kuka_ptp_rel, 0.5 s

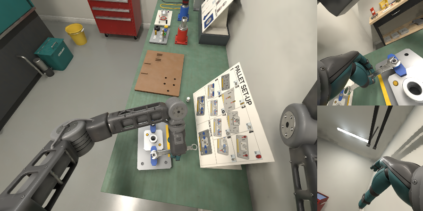R joints 86 12 -16 97 16 -72 24, 605 -151 1692, 90 23 -37, 38 -1 92, 96, tips 15 -12 123, 21 106 124, 4 106 125, -13 107 122. L joints 60 13 -78 86 100 -95 -92, 357 -43 971, -4 0 -100, 96 27 -4, 12, tips 16 -32 124, 24 -59 126, 7 -60 125, -10 -43 56. Torso joints 449. Base. Head 6 60. Camera 226 7 1596, 49 5 -87, 11 -99 0

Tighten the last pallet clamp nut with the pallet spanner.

R: PTP_REL {A1 -0.19, A2 0.03, A3 -0.01, A4 0.19, A5 -0.05, A6 0.02, A7 0.06}
L: PTP_REL {A1 2.17, A2 -3.49, A3 -4.38, A4 0.03, A5 0.82, A6 -4.64, A7 -8.18}
L: GRIP(0.2)
L: SET_middle({middle_x -0.1, middle_y -0.6, middle_z 1.5})
SET_torso({t1 1.2})
